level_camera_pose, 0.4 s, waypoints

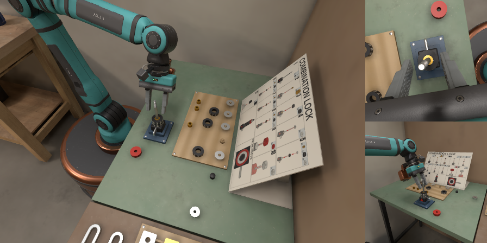R -90 529 490, -11 91 -40, -96 0 26, 44. Camera 655, 0 78 63, 100 0 0
R477632372489591460404500526044

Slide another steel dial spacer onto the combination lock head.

R486614367493591459401500516044
